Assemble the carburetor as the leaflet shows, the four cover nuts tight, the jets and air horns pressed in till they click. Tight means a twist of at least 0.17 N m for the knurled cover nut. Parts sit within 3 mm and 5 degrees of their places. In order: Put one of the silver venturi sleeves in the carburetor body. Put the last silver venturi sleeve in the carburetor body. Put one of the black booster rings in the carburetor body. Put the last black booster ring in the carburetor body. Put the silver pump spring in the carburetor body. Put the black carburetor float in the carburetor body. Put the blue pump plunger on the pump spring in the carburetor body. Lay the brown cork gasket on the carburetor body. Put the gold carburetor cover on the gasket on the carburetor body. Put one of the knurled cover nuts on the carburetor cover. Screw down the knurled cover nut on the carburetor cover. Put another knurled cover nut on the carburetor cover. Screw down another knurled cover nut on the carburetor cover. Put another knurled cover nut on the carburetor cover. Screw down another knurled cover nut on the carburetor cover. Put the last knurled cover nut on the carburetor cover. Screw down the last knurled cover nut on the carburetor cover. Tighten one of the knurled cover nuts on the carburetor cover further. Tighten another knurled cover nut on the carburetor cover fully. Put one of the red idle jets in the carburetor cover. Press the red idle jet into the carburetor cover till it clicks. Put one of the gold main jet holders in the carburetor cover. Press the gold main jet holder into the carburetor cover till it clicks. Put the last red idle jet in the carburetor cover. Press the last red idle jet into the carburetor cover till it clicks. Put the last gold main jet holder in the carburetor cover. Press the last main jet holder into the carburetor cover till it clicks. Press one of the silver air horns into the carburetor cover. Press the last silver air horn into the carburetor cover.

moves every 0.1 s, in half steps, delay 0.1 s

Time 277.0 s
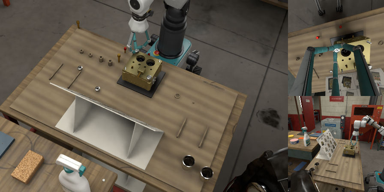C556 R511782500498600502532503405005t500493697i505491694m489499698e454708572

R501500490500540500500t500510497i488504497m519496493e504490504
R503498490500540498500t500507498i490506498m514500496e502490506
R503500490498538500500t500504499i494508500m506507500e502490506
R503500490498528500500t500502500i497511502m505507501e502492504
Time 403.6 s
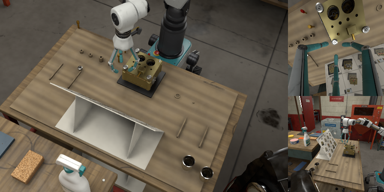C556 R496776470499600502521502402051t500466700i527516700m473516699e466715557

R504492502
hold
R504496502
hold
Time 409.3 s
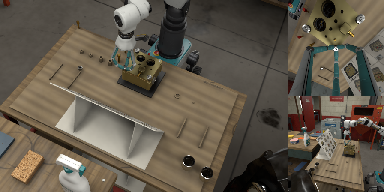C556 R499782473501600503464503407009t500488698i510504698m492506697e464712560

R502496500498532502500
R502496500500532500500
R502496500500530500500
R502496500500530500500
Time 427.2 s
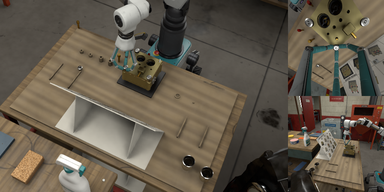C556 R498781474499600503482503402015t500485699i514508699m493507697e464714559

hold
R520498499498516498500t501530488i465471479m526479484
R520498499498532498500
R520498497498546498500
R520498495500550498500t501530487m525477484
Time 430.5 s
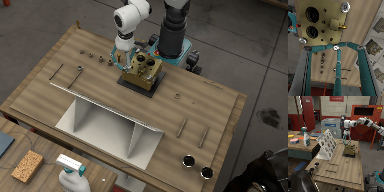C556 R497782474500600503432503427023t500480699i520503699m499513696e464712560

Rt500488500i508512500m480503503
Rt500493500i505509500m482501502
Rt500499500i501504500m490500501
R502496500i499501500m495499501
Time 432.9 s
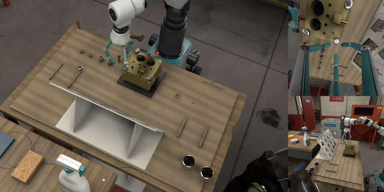C556 R490776476501600502443502418036t500474699i521512698m480512698e460711564

R386534538500452500500t500499501i503502501m496502501
R382544540500452502500e429544545
R380548540500452502500e433544547
R380554538500452502500e439544546
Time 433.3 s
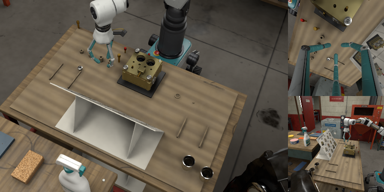C556 R471783482500600502466502406042t500473700i524514699m476513699e448717572

R382556536500452502500e443548544
R392558533500452502500e451546539
R406554530500452500500
R425552525502452500500
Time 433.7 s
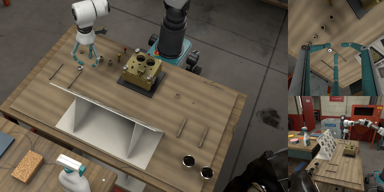C556 R454792487500600502492502400042t500473700i524514699m476513699e439724580

R443550520502452502500
R465544514500462502500
R483536509500472502500
R492524505
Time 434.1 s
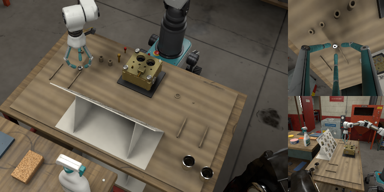C556 R446800490499600502514502401042t500473700i524514699m476513699e435729582

R500512502500492500500
hold
hold
hold
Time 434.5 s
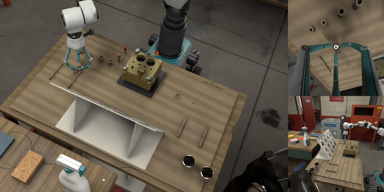C556 R446801490499600502518502402042t500473700i524514699m476513699e435730583

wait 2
R502506502
R502516504t500503499i498499500m502499500
R502524504t500505499i496498500m504498500
R502526504t500504500m504498500
R502518502t500501500
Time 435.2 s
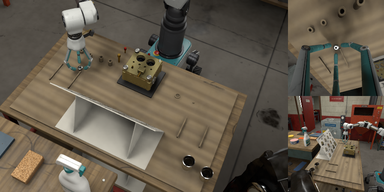C556 R446804490499600502518503402035t500477699i521512699m479512699e434732583

Rt500506499i493496498m508496498
Rt500501500i499499500m502499500
Rt500505499i494497499m506496498
Rt500502501i499500501m501499501
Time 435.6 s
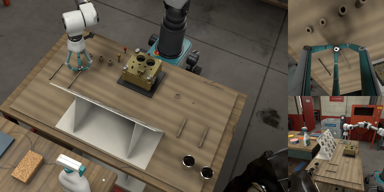C556 R446806490499600502518502402026t500480699i517510698m484509699e434733583

R504498502t500508501i494497501m506497501
Rt500503501i498499501m502499501
Rt500501500i497498500m504498500
Rt500504499i496497499m505497499
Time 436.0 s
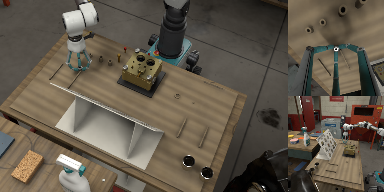C556 R446806490499600502518502402017t500485700i513508700m487507700e434733583

Rt500510497i490494496m510494496
Rt500514495i485491493m515491493
Ri484491493m516491493
Ri485491494
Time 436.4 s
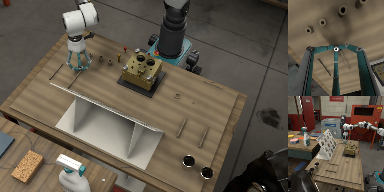C556 R446806490499600502518502402012t500488699i512507699m490506699e434733583

hold
R502494500500496500500m515491494
R508476499500476500500m515491494e506490496
R516456499500454500500
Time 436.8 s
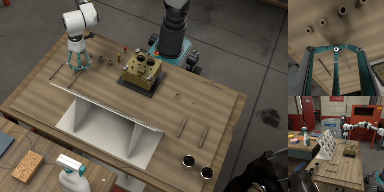C556 R446806490499600502519503402012t500488699i512507699m490507699e434732583

R536436500500430502500
R558426498500414502500
R584428496500402500500e519476483
R604432497500398500500e524474474
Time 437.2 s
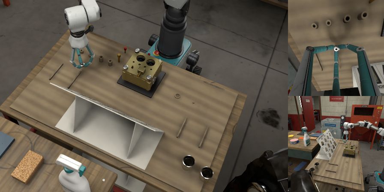C556 R451797490498600502553503415015t500487699i513508699m489507700e436728581

R616438498500398500500e528474470
R624446498502398500500
R626452496502398500500i482491493
R630456493502398500500
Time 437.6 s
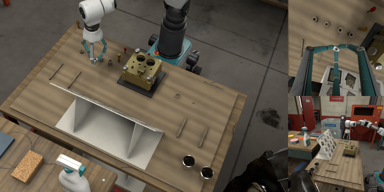C556 R469788490497600500590503457016t500486699i514508700m488508700e441724576

R632458493500398500500e541490453
R632460495500398500500e547486451
R634462495500398500500
R634464495500398498500
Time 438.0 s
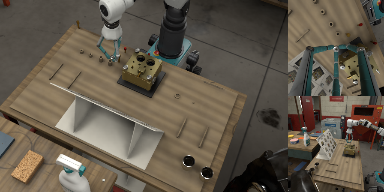C556 R489782490497600499599503512016t500486699i513509700m488508700e448722569

R634468495500398498500
R632470493500398500500e562498444
R632472493500398500500e568496443
R632474493500398500500e574496443
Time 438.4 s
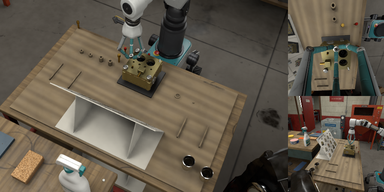C556 R509777489498600498578503563016t500486699i513509700m488508700e458721560

R624480498500398500500e569504447
R612486499500398500500e563508454
R594492500500398500500e556496466
R580498499500400498500t500512497i482490493m518490492e548490475
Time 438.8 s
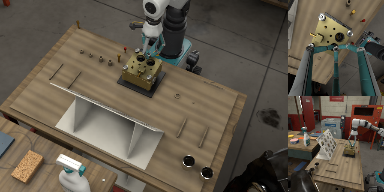C556 R528774488499600498532503595016t500486699i513509700m488508700e469721553

R558508500500416498500
R536516500500434498500
R518516501500460500500
hold
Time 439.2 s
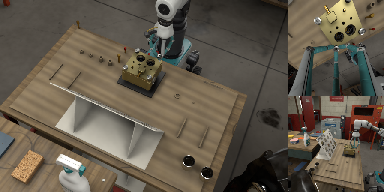C556 R536775487501600498488502599017t500486700i513509700m488508700e473721550

hold
hold
hold
R502498500
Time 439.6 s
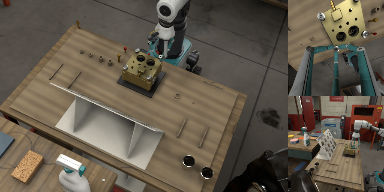C556 R536776487501600498483502598017t500486700i513509700m488508700e473721550

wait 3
R502500500
R502502500500498500500
R502504498
R502504500
R504504500
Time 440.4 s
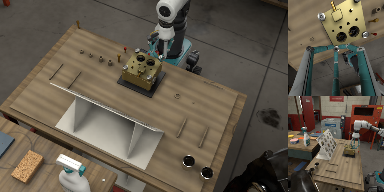C556 R536777487501600498482502598017t500486700i513509700m488508700e473722550

hold
R504502502
R502502502
R502504500
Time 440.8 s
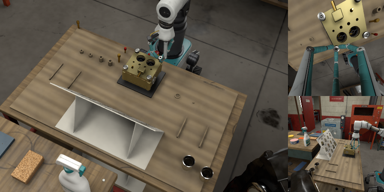C556 R536777487501600498482502598017t500486700i513509700m488508700e473722550

hold
R502504500
R502506500t500512495i486491494m514491494
R502508502t500513495i486490494m515491494
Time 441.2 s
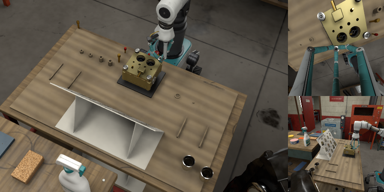C556 R536778487501600498482502598011t500489699i510507699m490506698e473723550

R502510500
R502510500t500512496i485490494
R502508500
R502506502
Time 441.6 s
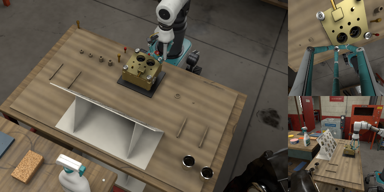C556 R536780487501600498482502598013t500488699i511509699m489508699e472724549

hold
R502498500
R502498500
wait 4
R502500500500548500500t500509497i488492495m513492495
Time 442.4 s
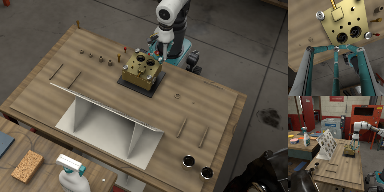C556 R536780487501600498482502598016t500487699i512509700m487509700e472724549

R502500500500596500500t500502499i497498499m503498499e502482506
R500500502500634500500t500501500i499500500m500499500
R500500502500648500500t500501500e505464512
R500500502500654500500t500503499i496496498m505495498
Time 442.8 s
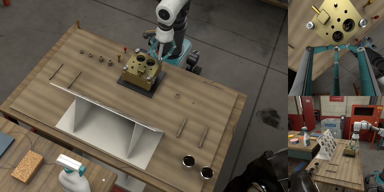C556 R537780487500600498539502592019t500485700i514510700m487510700e472720551

R500500502500656500500t500508497i490492496m510492496e507458516
R500498502500658500500t500510496i488492495m513491495
R500498502500658500500t500511497i486492495m514490495e513456515
R502498504500658500500t500511497i485492495
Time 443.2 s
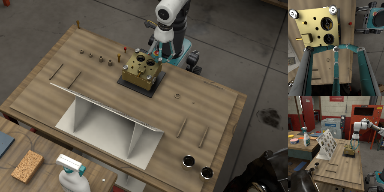C556 R537780488498600499595502531017t500486699i514509699m488509700e474713553

R502498504500658500500e517456515
R504498504500658500500m514490494e521456515
R504498504500658500500e523452518
R504498504500658500500t500509497i487493496m513491495e529450518
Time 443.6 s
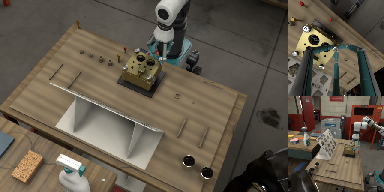C556 R538780487498600501585502448017t500486699i513509700m487509700e476706556

R504498504500658500500
R504500502500656500500i488493495m512491495e535452518
R504500502500656500500
R504500502500656500500t500508497m512492495e543450521
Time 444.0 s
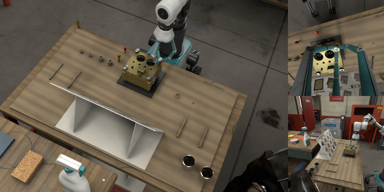C556 R538780487499600502516502401017t500486699i513509699m487509700e482697560

R504500502500658500500t500509497m512491495
R504498502500658500500t500510497i486492495m514490494e537466514
R504498500500658500500e520484507
R504498500500658500500i485492495e516492501
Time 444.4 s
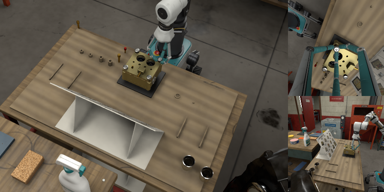C556 R537781486501600502436503423017t500487699i513509699m487509699e488691563

R504498500500658500500e510498497
R504498500500658502500e508500497
R504500500500650500500t500508497i489494496m511493496
R504500498500610500500t500503499i496498499m504497499
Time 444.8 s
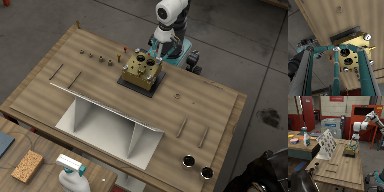C556 R537781486502600501400502498017t500486699i514509700m488509699e490690563

R504500500500556500500t500499500i500501500m499500500
R502498500500482500500t500499500i501501500m499500500
R502498500500418500500t500498500i501501500m498500500
R502498500500376500500t500497500i502501500m498500500e452550475
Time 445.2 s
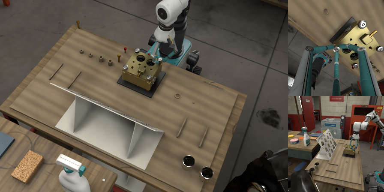C556 R537781486503600501400503506021t500485699i515511700m486510700e489691563

R502498500500356500500t500496500i503501500m497502500
R502498500498350500500i502501500e456554475
R502498500498348500500t500498500m499501499
R500498502500346500500i500499500m499499500e462556476
